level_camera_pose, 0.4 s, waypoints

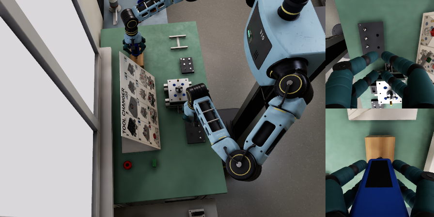R -171 1116 847, 0 100 0, -100 0 -9, 38, tips 19 -27 130, 19 27 130, -19 29 130, -19 -28 130. L 107 1073 441, 0 100 -1, -100 0 -1, 3, tips 19 10 131, 19 -10 131, -19 -9 131, -19 10 131. Base. Camera 2106, -2 91 41, 100 2 0
R457779462500600500400500491038t500500500i500500500m500500500r500500500 L527768360500600499400500499003t500500500i500500500m500500500r500500500 B500500500

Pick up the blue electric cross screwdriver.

R457777462500600500400500491021t500516496i500476492m500479494r500520495
